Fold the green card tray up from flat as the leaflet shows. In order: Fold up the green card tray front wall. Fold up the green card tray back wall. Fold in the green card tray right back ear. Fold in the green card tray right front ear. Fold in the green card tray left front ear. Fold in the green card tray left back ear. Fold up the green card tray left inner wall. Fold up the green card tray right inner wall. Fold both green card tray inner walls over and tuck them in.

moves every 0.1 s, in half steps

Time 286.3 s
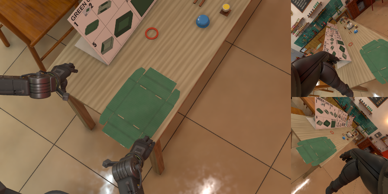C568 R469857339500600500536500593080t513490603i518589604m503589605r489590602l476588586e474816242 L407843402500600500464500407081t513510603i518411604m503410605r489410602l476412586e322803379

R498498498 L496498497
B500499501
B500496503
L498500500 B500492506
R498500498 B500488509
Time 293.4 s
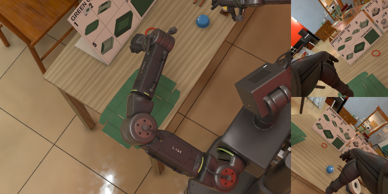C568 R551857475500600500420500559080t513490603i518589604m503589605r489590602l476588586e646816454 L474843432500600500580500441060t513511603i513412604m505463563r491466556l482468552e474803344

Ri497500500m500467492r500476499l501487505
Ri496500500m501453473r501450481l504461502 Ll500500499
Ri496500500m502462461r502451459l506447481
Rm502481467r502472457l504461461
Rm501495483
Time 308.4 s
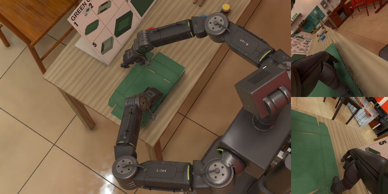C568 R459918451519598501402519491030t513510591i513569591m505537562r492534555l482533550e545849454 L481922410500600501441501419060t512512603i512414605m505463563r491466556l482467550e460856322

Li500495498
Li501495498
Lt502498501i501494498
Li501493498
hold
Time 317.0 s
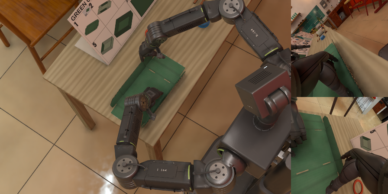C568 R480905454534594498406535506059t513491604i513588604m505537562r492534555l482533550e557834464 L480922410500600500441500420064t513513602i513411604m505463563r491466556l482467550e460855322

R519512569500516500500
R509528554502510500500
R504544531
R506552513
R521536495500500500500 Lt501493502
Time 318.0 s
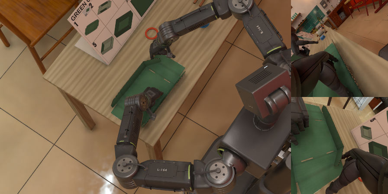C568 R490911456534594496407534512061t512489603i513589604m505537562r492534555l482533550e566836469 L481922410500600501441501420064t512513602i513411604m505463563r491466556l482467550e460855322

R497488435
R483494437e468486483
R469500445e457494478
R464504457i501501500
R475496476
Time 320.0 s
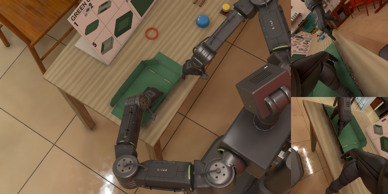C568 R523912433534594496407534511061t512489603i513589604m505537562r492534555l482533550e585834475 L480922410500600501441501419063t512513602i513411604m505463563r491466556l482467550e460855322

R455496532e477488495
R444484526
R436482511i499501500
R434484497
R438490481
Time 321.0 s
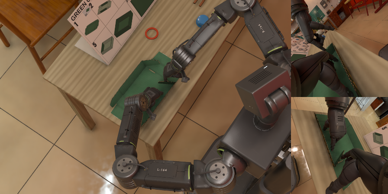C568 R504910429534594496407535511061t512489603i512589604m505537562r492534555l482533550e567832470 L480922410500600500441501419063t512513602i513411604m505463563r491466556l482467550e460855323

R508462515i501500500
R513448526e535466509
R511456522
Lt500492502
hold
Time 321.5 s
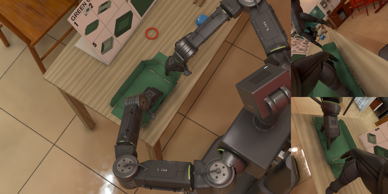C568 R505902433534594496407534511061t512489603i513589604m505537562r492534555l482533550e572827471 L480922410500600501441501420063t512513602i513411604m505463563r491466556l482467550e460855322

hold
hold
R500500500
Li501513503
hold
Lt500493501
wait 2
Li500514503
hold
L501514496
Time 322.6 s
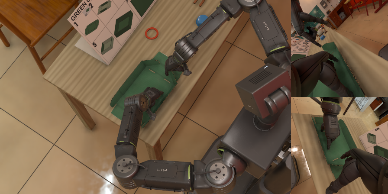C568 R506902433534594496407534511061t512489603i513589604m505537562r492534555l482533550e572827471 L480922410500600500441500420064t512513602i513410603m505463563r491466556l482467550e460855322

L499490496
R494500499500498502500 L497462495t501493502
R482502499499490506500 L499438494i501512503
R470504498498482512500 L502428488498494502500t500501501i500499500
R462506497498476514500 L505438478494484501500t500503500i500490498
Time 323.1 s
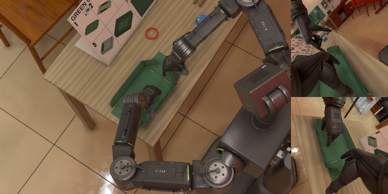C568 R503902433532595497406532507061t512489603i513589604m505537562r492534555l482533550e572828471 L480914409500600500441500419051t513507604i513423606m505463563r491466556l482467550e459851320

R458508498498474516500 L502454468490474501500t500504500i500489498
R456512498498474516500 L502472458488466500500i500492498e495458465
R454512498498474516500 L501482452486460502500e497460465
R456512498498474516500 L501488448486456502500e499464465
R456510498498476516500 L503490448484456502500e499470464
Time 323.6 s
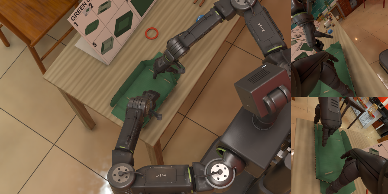C568 R493904433522598500403522488061t512489603i513589604m505537562r492534555l482533550e568831470 L480908400500600491462492408061t513511603i513411604m505463563r491466556l482467550e458842313

R458512498498476516500 L502490446484454502500e499476464
R458510498498474516500 L502490446484456502500e502476468
R458510498498474516500 L501490448484454502500e502480468
R456512498498474518500 L501492448484456502500
R456512500498474518500 L501492448484456502500
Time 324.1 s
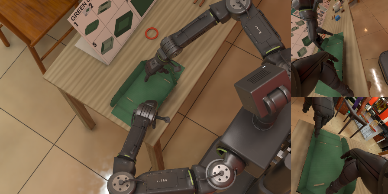C568 R482907432510599501406510468061t512489603i513589604m505537562r492534555l482533550e564836468 L480906388504598480498480402061t513511603i513411604m505463563r491466556l482467550e459838305

R457510502496474516500 L502492446484456502500
R458508500496474516500 L502490446484454502500
R464506499498478516500 L502490446484454502500
R476506499498486512500 L502492446484456502500
L501494452484460502500
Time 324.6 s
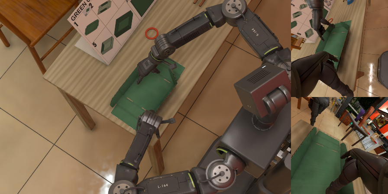C568 R474909433500600500412500453061t512489603i513589604m505537562r492534555l482533550e561842467 L480904376511595472529469409061t513511603i513411604m505463563r491466556l482467550e460836298

R498500500500498502500 L501496466488474500500
L502496484494486501500
hold
hold
L502500500
hold
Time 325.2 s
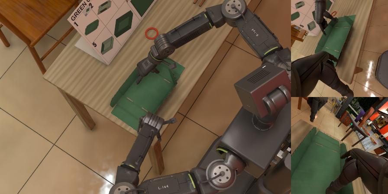C568 R473909433500600500412500453061t512489603i513589604m505537562r492534555l482533550e561843467 L480903373514594469537466414061t513511603i513411604m505463563r491466556l482467550e460836296

hold
R502498498 L502500498
R504496499
hold
hold
hold
L502500500
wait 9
R504522499 L502508498
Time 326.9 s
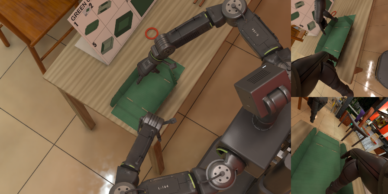C568 R474909433500600500412500453061t512489603i513589604m505537562r492534555l482533550e561843467 L480904373514594469537466414061t513511603i513411604m505463563r491466556l482467550e460836296

R504544499 L503518496
R505564497 L503526496
R503566496e489530490 L502528498
R502556498 L498538500e498512514
R502542500 L494544503
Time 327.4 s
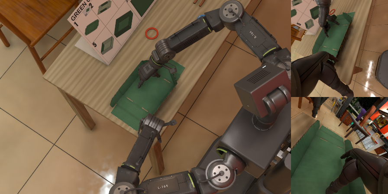C568 R474919432500600500412500453061t512489603i513589604m505537562r492534555l482533550e559848466 L481908373514594469537466414061t513511603i513411604m505463563r491466556l482467550e460838297

R502530498 L479532509
R502524498 L467512518
R504522499t501502501 L459492533500500500500
L461482547
Rt502503501 L472480559
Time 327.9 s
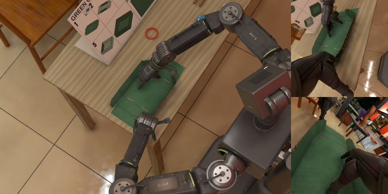C568 R474922432499600500412499453063t511487602i512589604m505537562r492534555l482533550e559850465 L475912376514594469537466414061t513511603i513412604m505463563r491466556l482467550e459839301

L487482567i500499500
R504522501t503504501 L503490567
Rt503504502 L515494565
L527500554e499496563
Rt503505502i501499500 L532502543i500499499
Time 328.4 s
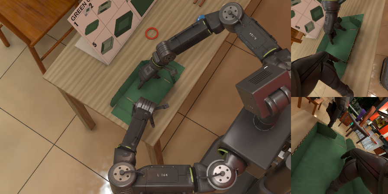C568 R474922432499600500412499453062t512488602i513589604m505537562r492534555l482533550e559850465 L475909390514594468537466414061t513511603i513412604m505463563r491466556l482467550e458838314

L519494523
Rt503506502 L502480502i500498499
L479462489
Rt503506502i500497501 L461452487
Ri500495502 L433462505i500497499
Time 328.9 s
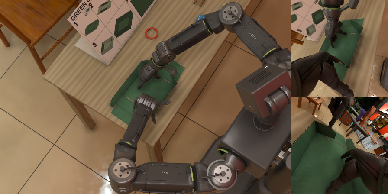C568 R474922432499600500412499453062t512488602i513590603m505537562r492534555l482533550e559850465 L475905392513594469537466414060t513511603i513414605m505463563r491466556l482467550e458836315

Rt505507502i501494502 L405482527
Rt504506501i501492502 L387500545
Rt504504501i501491503 L379508554e502514547
Rt502502501i501490503 L377510554e504512557
Rt504500500i501488503 L380512550
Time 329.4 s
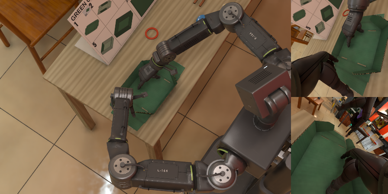C568 R474922432498600499412498453062t512488601i513589604m505537562r492534555l482533550e559850465 L453903400514594468537465414061t513511603i513412604m505463563r491466556l482467550e458837320

Rt500499500i501487503 L397524540
Rt504499500i501487503 L421538527
Rt500499500 L456552512
Rt504500500 L484556498
Rt503500500 L511538481
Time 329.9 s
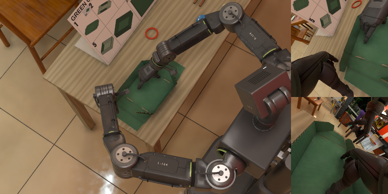C568 R473922432497600499412497453064t512486600i513588604m505537562r492534555l482533550e559851465 L437911405514594469537465414061t513511603i513412604m505463563r491466556l482467550e460843329

Rt503501500 L528514470
L543490468
Rt502501500 L554480473e495478463
Rt500501500 L562478490e497474481
Rt503500500 L564480507
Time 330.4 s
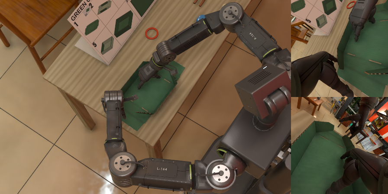C568 R473922432497600499412497453063t512486600i513588604m505537562r492534555l482533550e559850465 L446910399513594469537467414061t513511603i512411604m505463563r491466556l482467550e458840321

Rt502500500 L561488525
Rt504500500 L553492538
L544500545
Rt502500500 L532504545i501499500
L516494529i501498499
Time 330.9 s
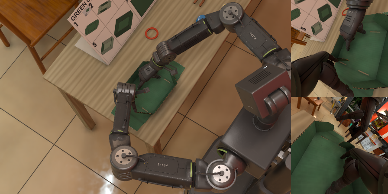C568 R473922432497600499412497453063t512486600i513588604m505537562r492534555l482533550e559851465 L457909406514594469537466414061t513511603i512412604m505463563r491466556l482467550e459839328

Rt499500500 L503480506
Rt503500501 L492460485
L487452474i500498499
Rt502500500 L489462478
Rt500501500 L493478489
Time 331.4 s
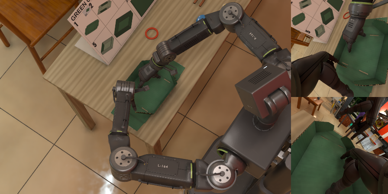C568 R473922432497600499412497453064t512485600i513588604m505537562r492534555l482533550e559850465 L456902405513594469537466414060t513511603i513414605m505463563r491466556l482467550e459836325

Rt503500500
hold
Rt503500500
Rt500501500
Rt502501500
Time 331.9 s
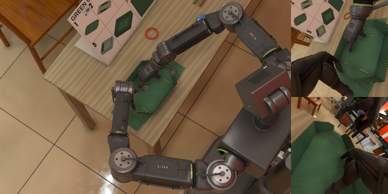C568 R473922432497600499412497453064t512486600i513588604m505537562r492534555l482533550e559850465 L456901404514594469537466414059t513511603i513414605m505463563r491466556l482467550e459836324

Rt504500500
Rt503500500 L498500502
Rt501500501
Rt499501500 L498500502
Rt503500500
hold
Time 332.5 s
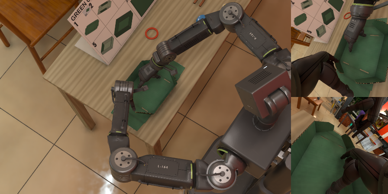C568 R473922432497600499412497453064t512486600i513588604m505537562r492534555l482533550e559850465 L455901404514594469537466414059t513511603i513414605m505463563r491466556l482467550e459836325

Rt502500501
hold
Rt499501500
Rt503501500
hold
Rt500501500
Rt503500500
hold
Rt500501501
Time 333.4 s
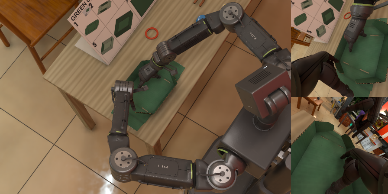C568 R473922432497600499412497453064t512485600i513588604m505537562r492534555l482533550e560850465 L455901405514594469537466414059t513511603i513414605m505463563r491466556l482467550e459836325

Rt503500501
hold
Rt503501500
L499504496502506500500t500492501i500505500
Rt499502500 L496510483508518499500t500488497i500510493e497504475
Rt503501500 L492516471514532498500t500486491i500510490
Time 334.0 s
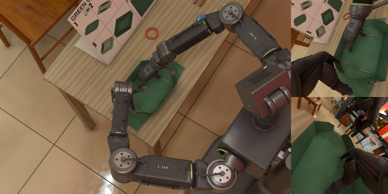C568 R473922432497600499412497453064t512485600i513588604m505537562r492534555l482533550e560851465 L455902404513594470534467412049t513503604i513421606m505463563r491466556l482467550e459836323

L491518462519540497500t500487487i500507488
Rt502500501i502487503 L489518462521542495500t500492493i500503495
Rt501501501 L491522462521542495500t500491499i501509498m500500498r500500499l500500499
Rt499501500 L493522465521542495500t500500498i500503496m500500499r501500500l501500500
Rt504501500 L492522469521542497500t500497500i500504499r500500499
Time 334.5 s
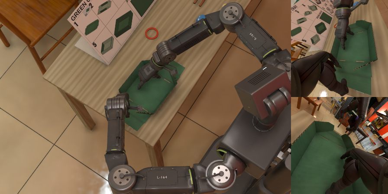C568 R473922432497600499412497453064t512485600i513588604m505537562r492534555l482533550e560851466 L453906396508598481505480402027t513488594i514433594m505463562r492466555l482467550e458842310

Rt503501500 L494522473521542497500t499505499i499496499m500500501r500500501
Rt503501501 L493524477521542497500t499501499i499498500e506530469
Rt502501501 L497524481519542497500t500493498i501507497m500500499r500500499l500500499e505526480
Rt501501501 L496524485521542497500t500499499i500499500m499500500r500499500l499500500
Rt499501500 L497526490521542497500t501494498i501506497m500500499r500500499l500500499
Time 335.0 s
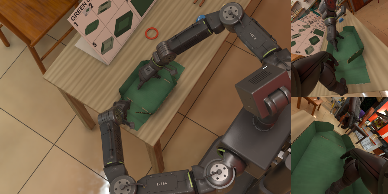C568 R473922432497600499412497453064t513485600i513588604m505537562r492534555l482533550e560851465 L452910392506599492478493403025t513487592i513435592m505463562r492466555l482467550e459848304

Rt503501500 L497524494521542497500t500504499i499496499m500500501r500500501l500500501
L497526495521542497500
Rt502501501 L499526496521544497500
Rt501501501 L499528496519542497500
Rt499501501 L500528498519540497500
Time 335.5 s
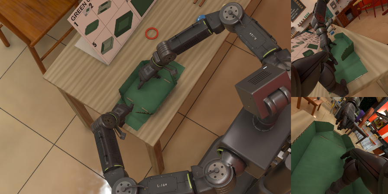C568 R473922432497600499412497453064t513485600i513588604m505537562r492534555l482533550e560851465 L451916391508599506446510416030t513490591i513431591m505463563r492466556l482467550e461856305

Rt503501501 L498532498514532498500
L498536500510522499500
Rt502501500 L498538500
Rt502502500 L500534500
Rt499503501 L504526503500502500500
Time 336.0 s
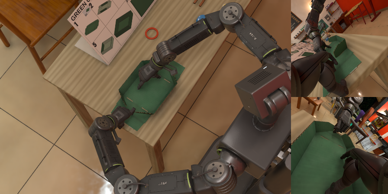C568 R473922432497600499412497453065t513485600i513588604m505537562r492534555l482533550e560851465 L451922391511599512434516426030t513490591i513431591m505463563r492466556l482467550e462863308

Rt503501501 L507516507
L511510512e500500512
Rt503501500 L514510516e500498512
Rt502501500 L514508514
Rt499502500
